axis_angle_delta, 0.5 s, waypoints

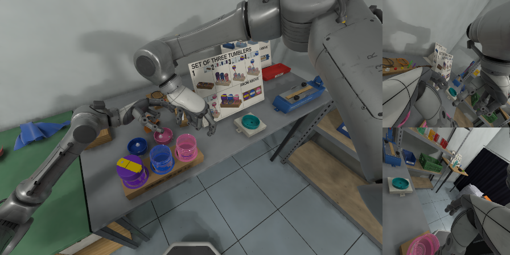R 496 -11 208, -1 0 -100, -42 -91 1, 93, tips 10 -3 134, 26 106 136, 7 106 135, -11 44 71. L 524 85 214, -25 -92 -29, -97 26 0, 85, tips 10 0 134, 26 -101 135, 7 -102 135, -11 -43 71. Base. Camera 134 1 608, 66 0 -75, 0 -100 0

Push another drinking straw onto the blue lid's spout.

right position: 0.0 0.0 0.0; gripper: 9.3; thumb: 0.0 0.0 0.0; index: 0.1 0.0 0.0; ring: 0.0 0.0 0.0
left position: 8.8 2.4 -2.6; rotation: -0.81 0.18 0.56 3.6; gripper: 5.1; thumb: 0.3 -1.8 0.0; index: 0.0 1.9 0.0; middle: 0.0 1.8 0.0; ring: 0.0 0.0 0.0
base: 0.0 0.0 0.0
